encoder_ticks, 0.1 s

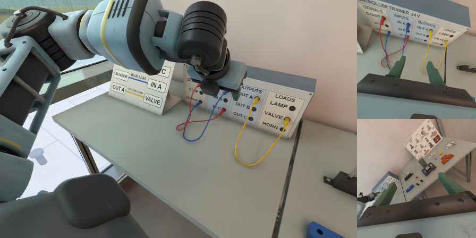R joints 131 120 -13 132 -53 90 56, 191 -402 413, 91 4 -42, -15 -89 -42, 110. L joints 151 54 -103 119 -109 80 76, 563 262 213, 66 10 -74, 16 -99 1, 55. Torso joints 357. Base. Head 45 36. Camera 193 62 423, 57 57 -59, 70 -71 0
3543,3417,1899,3555,1450,3073,2689,110,3771,2663,877,3407,808,2954,2913,55,357,0,0,2048,2558,2461

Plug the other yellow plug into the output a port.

3540,3417,1903,3553,1450,3073,2690,110,3773,2700,912,3447,826,2991,2905,55,356,0,0,2048,2557,2461
